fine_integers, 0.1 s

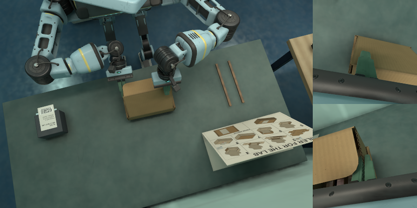R 516 -61 946, 87 -2 -49, -3 -100 -2, 2. L 559 126 1005, 34 -1 -94, 0 -100 1, 0. Base. Camera 804 20 1986, -20 5 -98, 21 98 1
51612,-6064,94601,-27101,647,-15819,236,55922,12610,100527,30829,35,5420,0,0,0,0

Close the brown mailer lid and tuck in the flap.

51790,-6171,94361,-27227,734,-15694,14,55899,12529,100342,30814,23,5395,0,7,6,1
